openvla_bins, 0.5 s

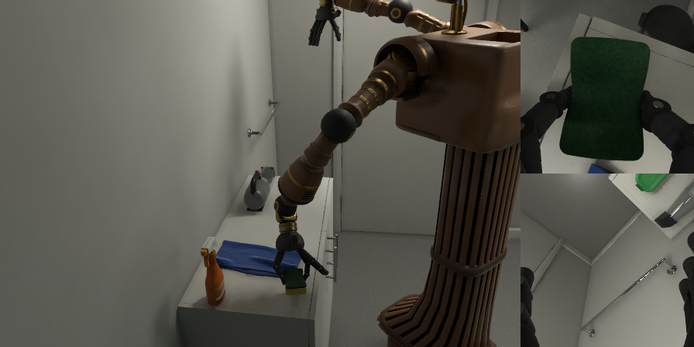R 299 -604 1958, 7 91 41, -84 28 -47, 126, tips 0 -75 145, 23 74 147, 0 74 147, -23 74 147. L 107 333 1379, 10 97 -20, -99 9 -5, 41, tips 0 30 146, 23 -100 131, 0 -29 148, -23 -100 131. Camera 946, -7 -91 -41

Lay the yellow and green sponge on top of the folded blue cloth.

128 128 127 128 128 128 255 128 128 128 128 128 128 128 128 128 128 128 128 112 113 146 128 128 128 54 128 128 128 128 127 127 128 128 128 128 128 128
